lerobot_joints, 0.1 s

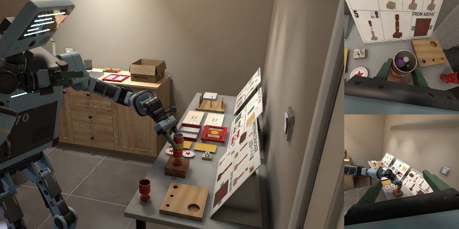R joints 79 20 -30 135 -117 65 -3, 384 22 1292, 34 94 -7, 86 -28 43, 110. L joints 43 58 -24 107 -137 60 28, 575 403 934, 71 -4 -71, -5 -100 0, 49. Torso joints 459. Camera 1175 -595 1561, -49 78 -39, 84 54 2
{"right_j1.pos": 78.8, "right_j2.pos": 19.6, "right_j3.pos": -29.6, "right_j4.pos": 135.3, "right_j5.pos": -117.4, "right_j6.pos": 65.2, "right_j7.pos": -3.2, "right_grip.pos": 100, "left_j1.pos": 43.4, "left_j2.pos": 57.8, "left_j3.pos": -23.7, "left_j4.pos": 106.9, "left_j5.pos": -137.2, "left_j6.pos": 60.1, "left_j7.pos": 27.8, "left_grip.pos": 45, "t1.pos": 459.0}

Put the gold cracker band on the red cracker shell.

{"right_j1.pos": 78.8, "right_j2.pos": 19.6, "right_j3.pos": -29.6, "right_j4.pos": 135.3, "right_j5.pos": -117.4, "right_j6.pos": 65.2, "right_j7.pos": -3.3, "right_grip.pos": 100, "left_j1.pos": 42.5, "left_j2.pos": 57.3, "left_j3.pos": -23.9, "left_j4.pos": 106.4, "left_j5.pos": -138.1, "left_j6.pos": 59.0, "left_j7.pos": 27.8, "left_grip.pos": 39, "t1.pos": 459.1}
